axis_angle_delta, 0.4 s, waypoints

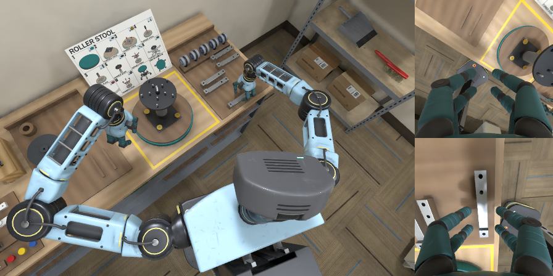R 577 -290 863, -2 0 -100, -95 -31 2, 40, tips 19 -28 131, 19 28 131, -19 28 131, -19 -28 131. L 404 265 1128, 1 -1 -100, 80 -60 1, 26, tips 18 21 131, 19 -21 131, -19 -21 131, -19 21 131. Base. Camera 72 162 1861, 31 -19 -93, -32 -94 9

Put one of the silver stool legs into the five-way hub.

right position: 0.4 0.0 -1.4; rotation: -0.13 -0.41 0.90 2.7; gripper: 4.2; thumb: 0.0 -0.1 0.0; index: 0.0 0.1 0.0; middle: 0.0 0.1 0.0; ring: 0.0 -0.1 0.0
left position: -0.8 0.6 -0.1; rotation: -0.14 0.83 -0.55 0.7; gripper: 2.6; index: 0.0 0.0 0.0; middle: 0.0 0.0 -0.1; ring: 0.0 0.0 0.0
base: 0.0 0.0 0.0
